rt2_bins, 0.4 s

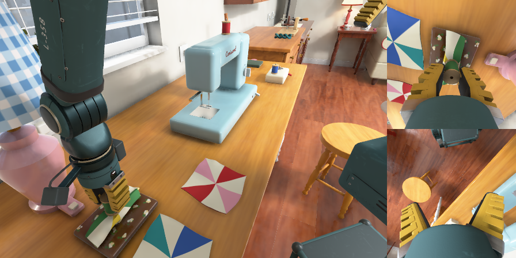R 419 -103 314, 0 0 -100, 0 100 0, 87. L 293 607 70, 0 0 -100, 65 76 0, 24. Camera -21 513 402, 81 -21 -54, -28 -96 -4

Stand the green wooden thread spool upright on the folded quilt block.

0 128 128 128 128 128 128 1 128 128 122 128 128 128 210
